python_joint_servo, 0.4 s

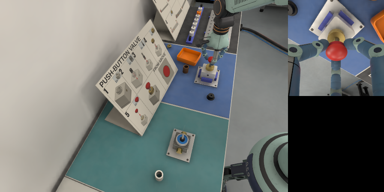R joints 67 23 102 10 53 24, 184 -446 121, 0 0 -100, -11 -99 0, 29, tips 0 -22 146, 20 12 146, -20 11 146. Torso joints 255. Base. Camera 391 218 723, 12 -59 -80, -99 -9 -8
arm.servo_j([1.163, 0.398, 1.775, 0.175, 0.917, 0.414])
arm.gripper.move(0.029)
arm.move_thumb(0.000, -0.022, 0.146)
arm.move_index(0.020, 0.012, 0.146)
arm.move_middle(-0.020, 0.011, 0.146)
torso.move(0.255)
base.move(0.000, 0.000, 0.000)

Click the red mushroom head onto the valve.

arm.servo_j([1.159, 0.410, 1.787, 0.178, 0.892, 0.412])
arm.gripper.move(0.014)
arm.move_thumb(0.000, -0.011, 0.141)
arm.move_index(0.006, 0.003, 0.139)
arm.move_middle(-0.005, 0.003, 0.139)
